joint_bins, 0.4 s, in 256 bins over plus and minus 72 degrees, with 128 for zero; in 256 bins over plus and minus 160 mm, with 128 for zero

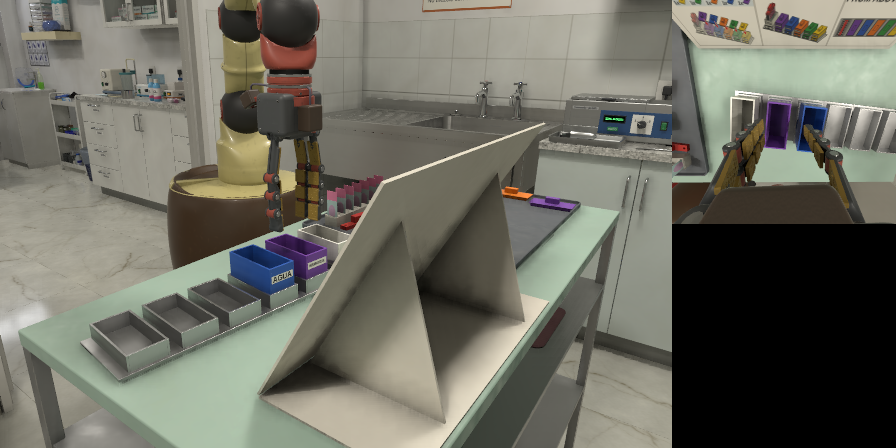R joints 56 16 24 81 0 59 -39, 371 -514 994, 0 0 -100, -29 -96 0, 64. Torso joints 156. Base. Camera 654 -1190 1226, -28 90 -32, 95 30 0

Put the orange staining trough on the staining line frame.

115 121 130 135 129 126 112 124 128 128 128 128
